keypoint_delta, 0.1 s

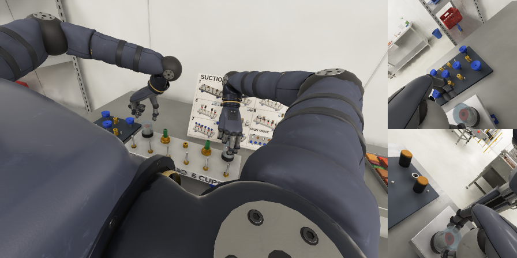R 159 379 473, 0 100 0, -4 0 -100, 35, tips 14 21 124, 23 71 125, 6 71 125, -10 43 56, -22 42 51. L -155 342 583, 0 100 0, 95 0 -30, 52, tips 15 -13 124, 24 -80 125, 6 -80 125, -10 -40 66, -21 -39 60. Base. Camera 489, 5 55 83, 100 -8 0

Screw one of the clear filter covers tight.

R500501500500500485501500515t502520496i500491498m500490497r500500500l501499501 L501514498t500500500i500500500m500500500r500500501l499500500 B500500500
